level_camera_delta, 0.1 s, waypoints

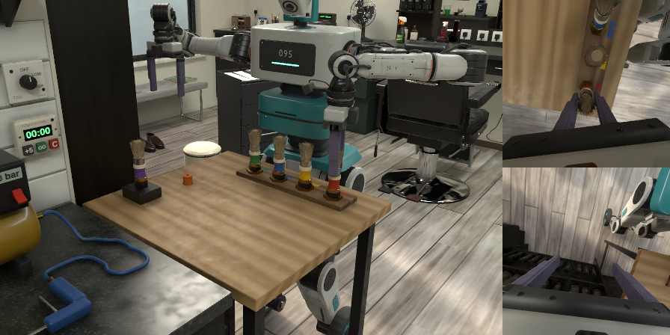R -295 362 1635, 0 100 0, 80 0 -61, 128. L 215 443 1109, 0 100 0, 38 0 93, 37. Base. Camera 542, 0 37 93, 100 0 0

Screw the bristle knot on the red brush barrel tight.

R500500500 L500500499500519500496 B499500500
